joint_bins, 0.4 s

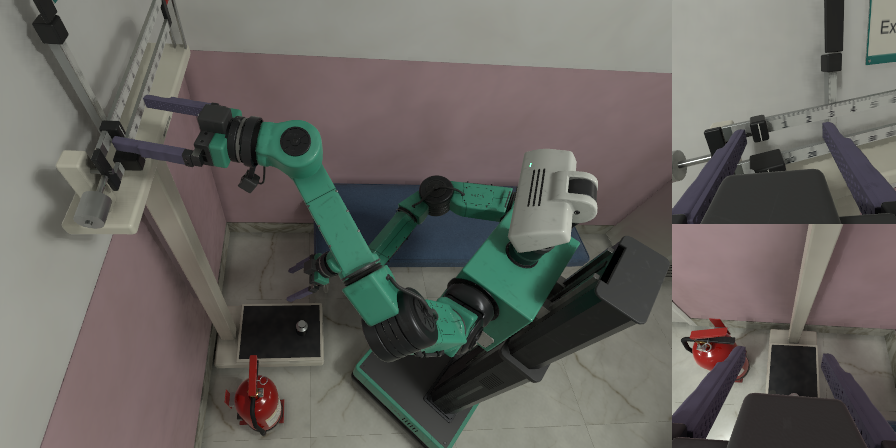R joints 78 -14 -109 73 44 -49 68, 472 276 736, 46 45 -76, 68 -73 -2, 80. L joints -15 137 35 76 61 -51 64, 581 453 1374, 84 54 -1, 54 -84 0, 80. Torso joints 608. Camera 119 592 1750, 33 -46 -82, -74 -67 8

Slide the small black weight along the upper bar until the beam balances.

128 128 128 128 128 128 128 255 112 137 138 113 127 127 129 255 128
